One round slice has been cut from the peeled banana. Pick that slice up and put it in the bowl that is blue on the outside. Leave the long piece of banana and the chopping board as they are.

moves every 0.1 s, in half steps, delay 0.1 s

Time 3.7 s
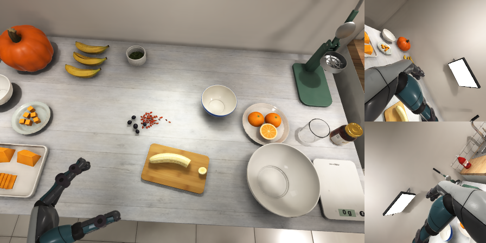C565 R598584284418505558558503582119t521486652i530630654m506630655e719645236 L461619266577505564564484425119t521513652i530370654m506370654e452722176

hold
Li499500500m500502500
Li497500500m500524498
Li494500500m500554482
Li493500499m502565454
Lm503546449
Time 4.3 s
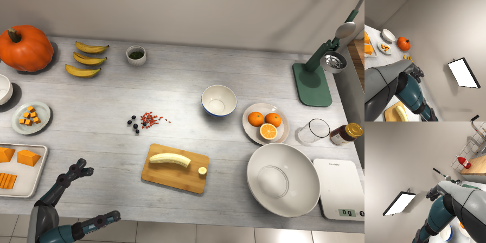C565 R598584284418505558558503582119t521486652i530630654m506630655e719645236 L461619266577505564564484425108t521514652i527370653m505400650e452722176

Lm502519465
hold
Lm500501492
hold
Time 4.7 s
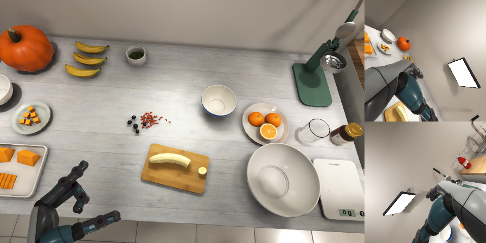C565 R598584284418505558558503582119t521486652i530630654m506630655e719645236 L461619266577505564564484425083t521514652i522374654m508446599e452722176

R500496500 L500496500e496494493
R500484497e493496504 L499486498e487480476
R499470496e487490503 L500472497e484464466
R499458496e487478501 L500458497e484452466
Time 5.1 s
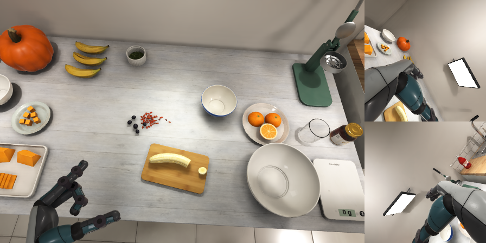C565 R598583284418505558558503582119t521486652i530630654m506630655e719645236 L461619266577505564564484425083t521514652i522374654m508446594e451720174

R502448499e489464499 L500448497e481442469
R500440500e489456502 L499440498e475436474
R500442500e490456501 L500442500e480440480
R497452500502500499500e495460497 L500452500502500499500e490448485
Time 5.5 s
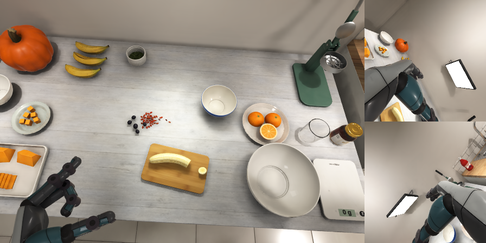C565 R598574284418505558558503582119t521486652i530630654m506630655e716638237 L461609265577505564564485425083t521514652i522374654m508446593e447708168

R500458500e498464494 L500456500e494456487
R500458500e496464495 L500458500e492454488
R500456500e496462495 L500456500e492452488
R500458500e498462494 L500458500e496454490
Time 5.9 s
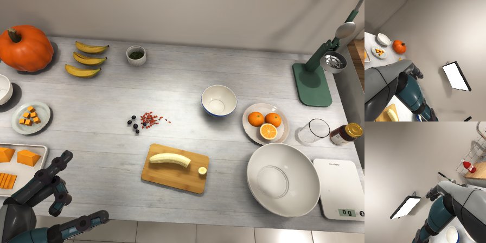C565 R597563283418505557558502582119t521486652i530630654m506630655e715630236 L461599265577505564564485425083t521514652i522374654m508446593e444698165

R501456502e498462494 L500458500e496454490
R501454502e498460494 L500456500e494452490
R500458500e498460494 L500458500e492452488
R500460500e498464494 L498460501e494452487
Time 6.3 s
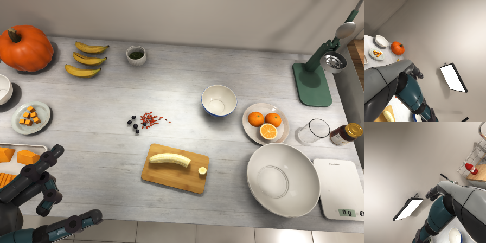C565 R598553284418505558558502582119t521486652i530630654m506630655e715621235 L461588265577505564564485425083t521514652i522374654m508446593e443688163

R500468503e498470491 L500468503e500458484
R500480503498500501500e499480490 L500480503498500501500e503468482
R501498504e499496493 L501496502e501484483
hold
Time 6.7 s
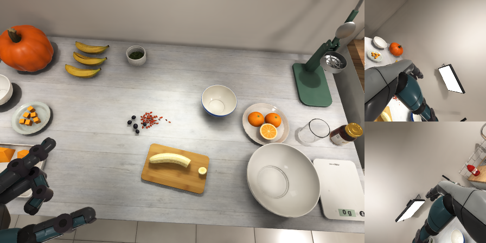C565 R597546284418505557558502582119t521486652i530630654m506630655e714615233 L461582266577505564564485424083t521514652i522374654m508446593e443679160

hold
hold
hold
L501512513497496503500t500498501i499502501
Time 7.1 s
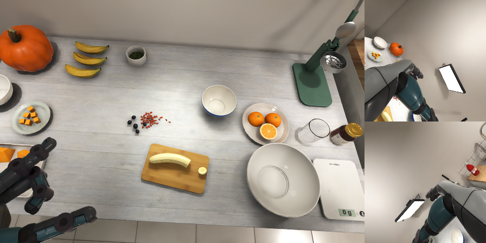C565 R598547285418505557558503582119t521486652i530630654m506630655e714616233 L461582266577506564564484425083t521514652i522374654m508446593e443679159

L502528530495494504500t500495501i500506500
L507546544492490507500t500492501i500509500
L512558550491488508500t500490501i500509500
L522570555488486511500t500489501i500509500
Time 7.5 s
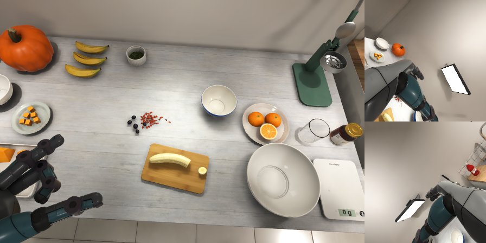C565 R598547284418505558558503582119t521486652i530630654m506630655e714616233 L461587271574509567567484428076t522510653i522382655m508446593e443679158

L529580554488484511500t500493499i500510500
L539584551487484509500t500495499i500511497
L545586546485484510500t500494499i501511491
L550588539486484512500t500491500i502510486
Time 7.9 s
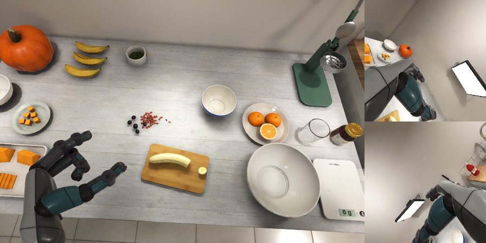C565 R598547284418505558558503582119t521486652i530630654m506630655e714616233 L465602281567519572574483435059t522498654i522393654m508446593e444681157

L555588532486484512500t500491498i503508485
L562586525486484512500t500490492i501503492
L564584521486484512500t502489484i501503496
L565586517486484512500t502490482i500503498
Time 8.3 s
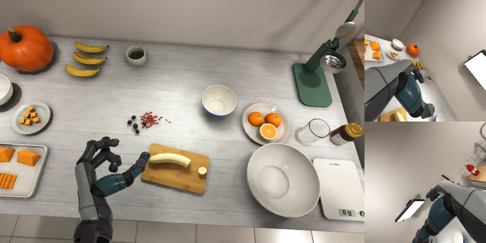C565 R598547284418505558558503582119t521486652i530630654m506630655e714616233 L475620289557531576582483446041t522488652i524407638m508446593e448684157

L569584512485484510500t501494489e528524520
L570584508485484510500t500496502i501506498m500500498e530524522
L572582503486484512500t500501500i500501500m500500499e535526525
L572582501486484512500t500498497e542530524
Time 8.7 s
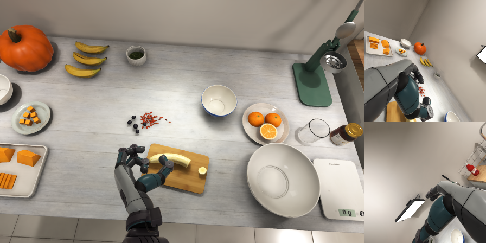C565 R598547284418505558558503582119t521486652i530630654m506630655e714616233 L490641293543544579590485459027t524475636i525411635m508446593e454690161

L572582498485486510500t500497497i500503499m500500499e548532527
L573582495485486510500t501491498i502510497m500500496e554534525
L574584491485486510500t500500499i500498500m500500501e558536524
L575580488486484512500t500502499e561534521
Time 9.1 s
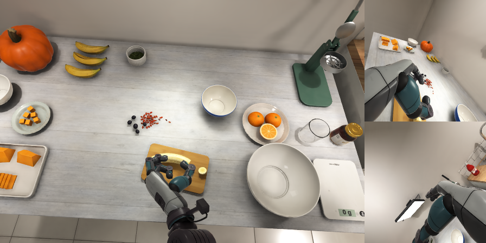C565 R598547284418505558558503582119t521486652i530630654m506630655e714616233 L504658293531554578595489470020t524471634i526416633m508446591e464696165

L573582484486484512500e563534517
L571580481485486510500e563532511
L568582478487486509500e565532507
L561572479488486508500e558526502
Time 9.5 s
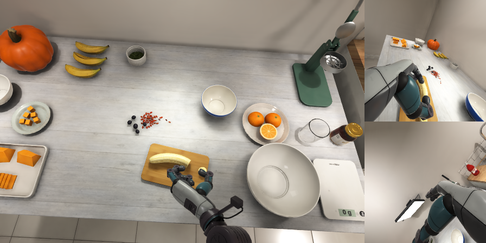C565 R598547284418505558558503582119t521486652i530630654m506630655e714616233 L519676289517563575598495482025t524473633i525410635m508446593e477704168

L551564479488488508500e552524499
L537548484491492508500e556524488
L527538485494494505500e561528476
L513518491e544518480
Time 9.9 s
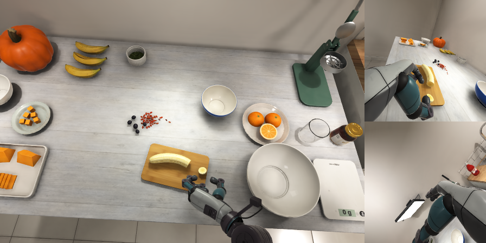C565 R598547284418505558558503582119t521486652i530630654m506630655e714616233 L529689285507570572600499491025t524473633i525410635m508446593e489709168

L505506496
hold
hold
L498510513
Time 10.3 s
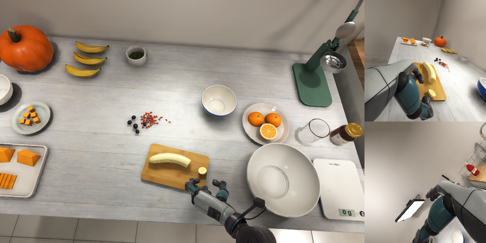C565 R598547284418505557558503582119t521486652i530630654m506630655e714616233 L530692284505570571600500493025t524473633i525410635m508446593e494711165

L497520524
R500500500 L495532534
L495540536e499498508
L495540531e498498507
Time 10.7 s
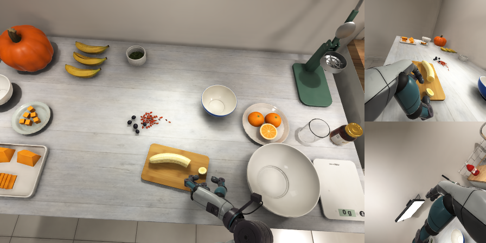C565 R598547284418505558558503582119t521486652i530630654m506630655e714616233 L530696288505570571600500492025t524473633i525410635m508446593e495711166

L497534524e500498503
L499526514
L499518508
L500512503
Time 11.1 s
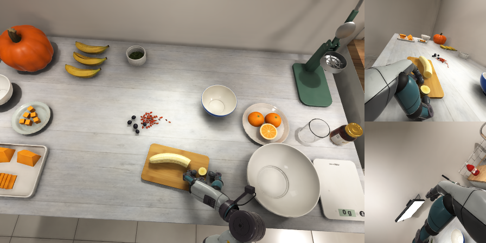C565 R598546284418505557558503582119t521486652i530630654m506630655e714615233 L529703293505570571600500493025t524473633i525410634m508446593e495711166

hold
Li499499502
hold
Lt500498500i499500502
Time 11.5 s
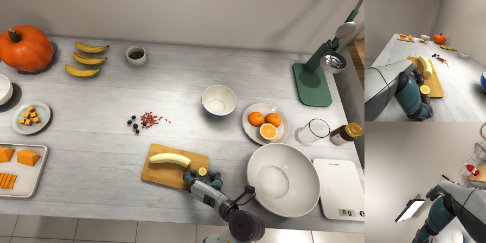C565 R598546284418505557558503582119t521486652i530630654m506630655e714616233 L529703293504570571600501493024t524473633i526411634m508446593e495711166

L503506503t500495500i500504501
L503502503t500492500i500507501
Lt500496500i500504501
L501502502499500498500i500504501
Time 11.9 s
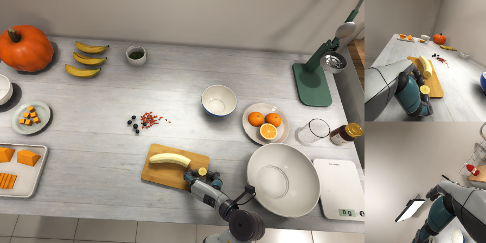C565 R598547284418505557558503582119t521486652i530630654m506630655e714616233 L529703294505570571600501493018t524469633i526415634m508446593e495711166

Lt501503500i500500501
Lt500502500i500501500m500500498
Lt500500499i500502500m500500496
hold
Lt500499500m500500496
Lt500499500i500501500
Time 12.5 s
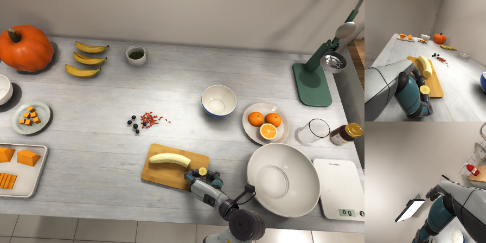C565 R598546284418505557558503582119t521486652i530630654m506630655e714616233 L529703294505571571600500493016t524468632i526419635m508446589e495711167

Li500501500
Lt500499500
Li500501500
hold
Lt500499500i500501500
hold
Li500502500
hold
Lt500499500
Lt500498500i500502500m501500499
hold
Lt500498499m500500499
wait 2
L498496501
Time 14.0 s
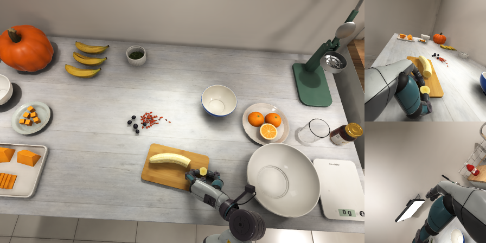C565 R598546284418505557558503582119t521486652i530630654m506630655e714616233 L530703294505571571600500493013t524466633i526421635m508445586e495711167

L498488501
L498474501t500498499e496496514
L500462503i500502500e497496521
L500452506e504496529
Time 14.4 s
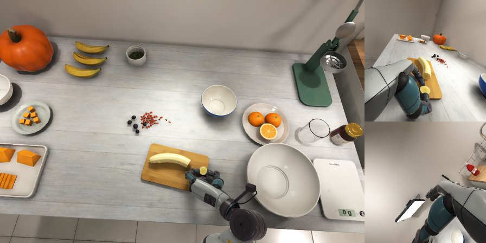C565 R598546284418505557558503582119t521486652i530630654m506630655e714616233 L529699294505571571600500493011t524465633i526421635m508446586e495711168

L502454509e509498532
L504468507e505498524
Lt500499500m500500501
L500498500
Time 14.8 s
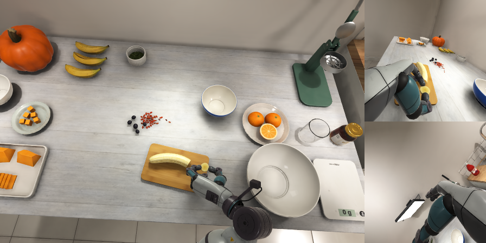C565 R598547284418505557558503582119t521486652i530630654m506630655e714616233 L530692295505571570600500493011t524465633i526421636m508446586e496710174

Lm500500502
L500498503m500500502
L502486514500506503500m500500502
L505472527500512503500m500500502
L508462546498518504500
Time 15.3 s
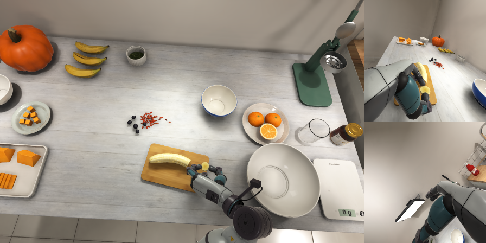C565 R598546284418505557558503582119t521486652i530630654m506630655e714616233 L530691296506571570600501491011t524465633i526421636m508446588e496710175

L511462562498524507500e479476558
L516462582499528508500m500500501e474468568
L518468593498530510500e477466571
L520474599498532510500e480464571
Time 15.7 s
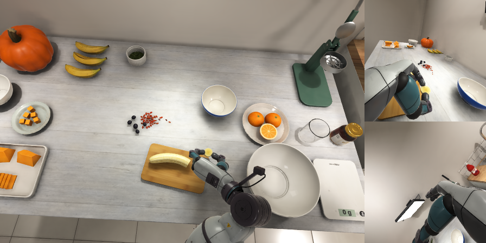C565 R598546284418505558558503582119t521486652i530630654m506630655e714616233 L533683308513572568597505476011t524465633i526422636m508446590e493705187

L522480601499534508500e479464567
L520484602499534508500m500500501e480462562
L520488602499532508500e483460560
L520494602499532508500e486458560
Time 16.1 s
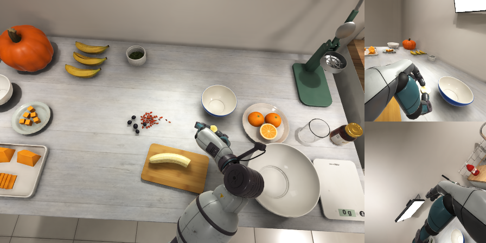C565 R598547284418505558558503582119t521486652i530630654m506630655e714616233 L538679329523574563588511454011t524465633i526422636m508446591e489698201

L520500602499534508500e488458559
L520506602499534508500e492458558
L520508602499532508500e496456556
L519514592500530506500e499460551
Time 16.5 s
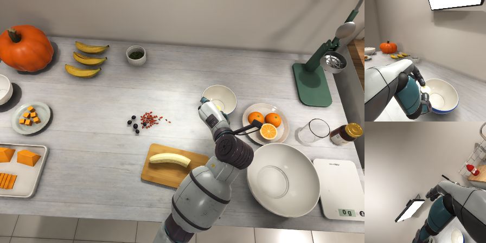C565 R598547284418505558558503582119t521486652i530630654m506630655e714616233 L543678350531577555574516435011t524465633i526422636m508446591e487689215

L515518578500526506500e500466543
L512522559501520504500e501476528
L507522542501514504500
L504514523501508502500
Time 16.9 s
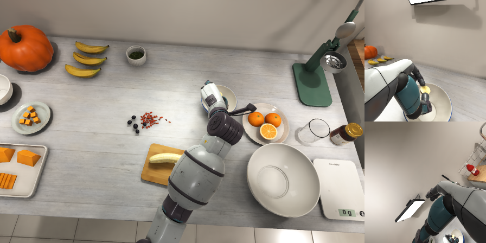C565 R598547284418505558558503582119t521486652i530630654m506630655e714616233 L546681367537580548560519423011t524465633i526422636m508446591e488681224

hold
L502502499
hold
hold
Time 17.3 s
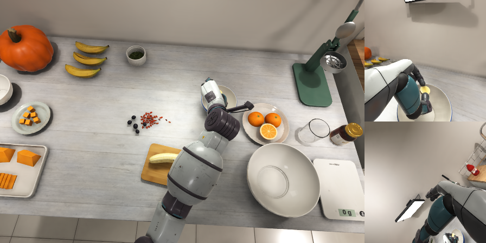C565 R598547284418505557558503582119t521486652i530630654m506630655e714616233 L547683370538580547558520421011t524465633i526422636m508446591e488680225

hold
L503514500497500505500
L506526500494500511500
L507538499492500518500
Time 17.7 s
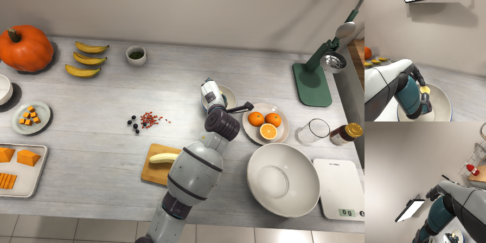C565 R598547284418505557558503582119t521486652i530630654m506630655e714616233 L547683369538580547558520421011t524465633i526422636m508446591e488680225

L506542500490500522500
L504542499489500521500
L504534499490500516500
L502526499492500512500e504492510
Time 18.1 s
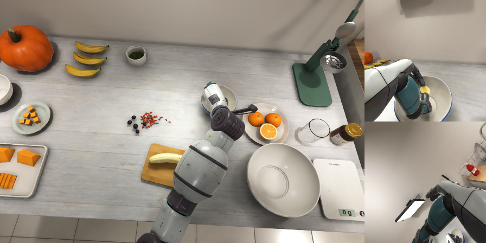C565 R598547284418505558558503582119t521486652i530630654m506630655e714615233 L548692369527587542555522419011t524465633i526422636m508446591e491680228

L503518500495500510500
L498510501
hold
hold
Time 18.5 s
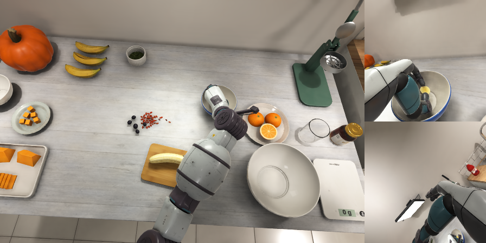C565 R598547284418505558558503582119t521486652i530630654m506630655e714616233 L548697369520590538553523418011t524465633i526422636m508446591e492679229

hold
L500498500t499500500i500501500
Lt500502500i500497500m500500501
L500498500t500504500i499494500
L500496500t500504500i499493499m500500502
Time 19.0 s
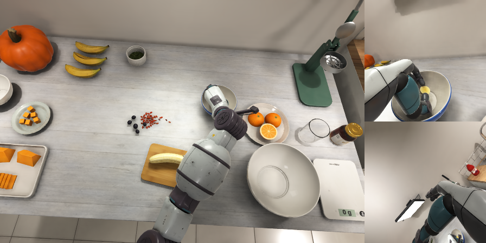C565 R598547284418505557558503582119t521486652i530630654m506630655e714616233 L548697369520590538553523418013t524466633i526420636m508446592e492679229

L500484500500500497500m500500501
L500470500502502493500i500498500
L499448498504502486500
L495428497506502479500e477490498
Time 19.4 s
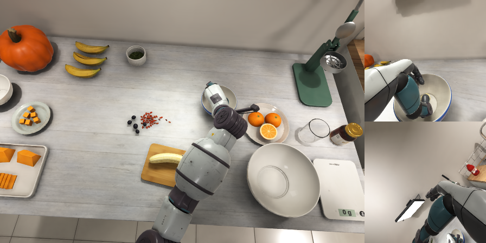C565 R598547284418505557558503582119t521486652i530630654m506630655e714616233 L548694369522590538553522418019t524469633i525414635m508446593e492678229

L493406492506504473500e472486498
L492398485508506472500e471490494
L494400466508506469500e467498484
L494410447506504471500e462508469
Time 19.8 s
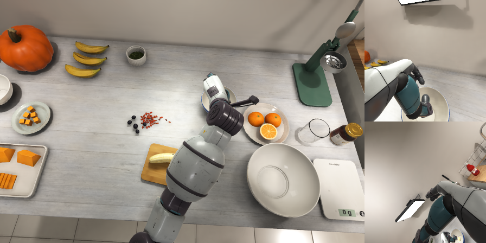C565 R598547284418505557558503582119t521486652i530630654m506630655e714616233 L548673367540582542554516417019t524469633i525414635m508446593e487676229

L491430429508504472500e459518456
L491452420507504475500e458526443
L491474426504504478500
L494482444504504483500
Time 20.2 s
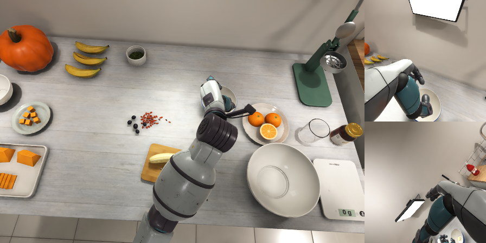C565 R598547284418505557558503582119t521486652i530630654m506630655e714616233 L546659352555570545555511417019t524469633i525414635m508446593e479680220

L498494470
hold
L500502500499500498500
hold
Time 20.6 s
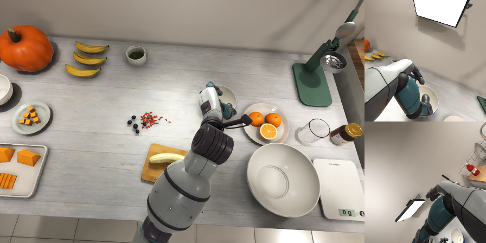C565 R598547284418505557558503582119t521486652i530630654m506630655e714616233 L546657346559567545554509416019t524469633i525414635m508446593e475682214

hold
hold
hold
hold
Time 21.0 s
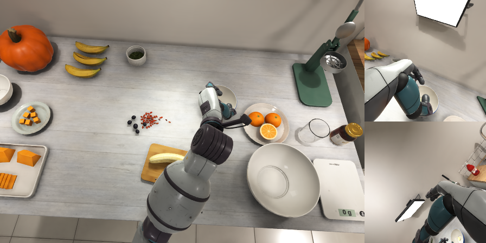C565 R597546284418505557558503582119t521486652i530630654m506630655e714616233 L546657346560566545554508416019t524469633i525414635m508446593e475682214

hold
hold
hold
hold
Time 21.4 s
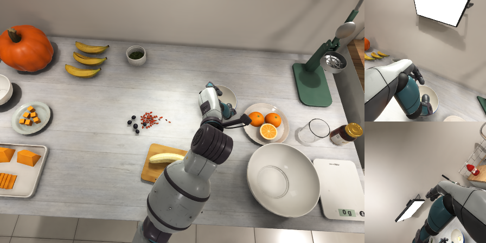C565 R597547284418505557558503582119t521486652i530630654m506630655e714616233 L546657346560567545554508416019t524469633i525414635m508446593e475682214

done
